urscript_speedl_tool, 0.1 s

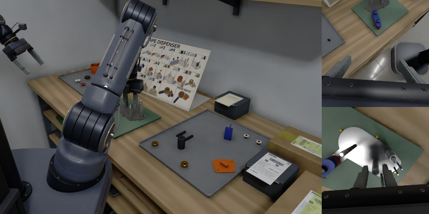R -133 545 1029, 0 100 0, 96 0 -28, 32. L -548 382 1079, 57 82 -4, -7 0 -100, 110. Base. Camera 607, 0 47 88, 100 0 0

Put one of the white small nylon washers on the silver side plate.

speedl(in_tool([0.000, 0.001, -0.040, 0.00, 0.00, 0.00]), a=5) # right
rq_move(181) # right
speedl(in_tool([0.000, 0.000, 0.000, 0.00, 0.00, 0.00]), a=5) # left
rq_move(0) # left
set_base([0.000, 0.000, 0.00])
